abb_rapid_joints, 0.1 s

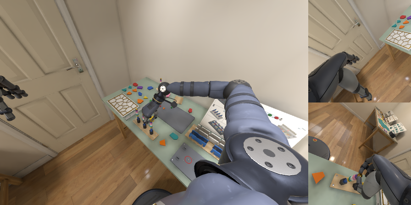R joints 76 62 -91 102 115 -58 -66, 457 -217 149, 0 0 -100, -6 100 0, 3, tips 18 34 106, 19 58 108, 7 45 64, -10 43 57, -22 41 52. L joints 76 37 -35 106 55 -115 42, 549 217 439, 0 0 -100, -100 0 0, 96, tips 15 12 123, 21 -106 124, 4 -106 125, -13 -107 122, -28 -104 102. Torso joints 753. Base. Head -31 44. Camera 121 -42 669, 62 -37 -69, -51 -86 0
T_ROB_R: MoveAbsJ [75.9,61.8,-91.3,102.0,114.6,-58.2,-65.6], vmax, fine, tool0;
T_ROB_R: g_MoveTo 2.7;
T_ROB_R: Set_thumb [18.0,33.7,106.4];
T_ROB_R: Set_index [18.7,58.2,107.7];
T_ROB_R: Set_middle [6.6,44.6,63.9];
T_ROB_R: Set_ring [-9.7,42.7,57.1];
T_ROB_R: Set_little [-21.8,41.3,51.8];
T_ROB_L: MoveAbsJ [76.3,36.7,-35.3,106.4,54.8,-114.7,42.5], vmax, fine, tool0;
T_ROB_L: g_MoveTo 96.0;
T_ROB_L: Set_thumb [15.1,12.0,123.1];
T_ROB_L: Set_index [21.1,-105.7,124.2];
T_ROB_L: Set_middle [4.0,-106.2,125.3];
T_ROB_L: Set_ring [-12.6,-106.9,121.5];
T_ROB_L: Set_little [-28.1,-104.4,102.2];
Set_torso [753.3];
Set_base [0.0,0.0,0.0];
Set_head [-30.8,43.5];

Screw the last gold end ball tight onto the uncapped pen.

T_ROB_R: MoveAbsJ [75.8,66.7,-93.0,109.4,104.4,-46.7,-43.6], vmax, fine, tool0;
T_ROB_R: g_MoveTo 0.3;
T_ROB_R: Set_thumb [18.4,37.6,105.0];
T_ROB_R: Set_index [19.3,54.3,105.9];
T_ROB_R: Set_middle [6.6,44.7,64.0];
T_ROB_R: Set_ring [-9.7,42.9,57.0];
T_ROB_R: Set_little [-21.2,40.4,52.4];
T_ROB_L: MoveAbsJ [76.4,36.6,-35.3,106.5,54.9,-114.8,42.6], vmax, fine, tool0;
Set_head [-30.7,43.6];
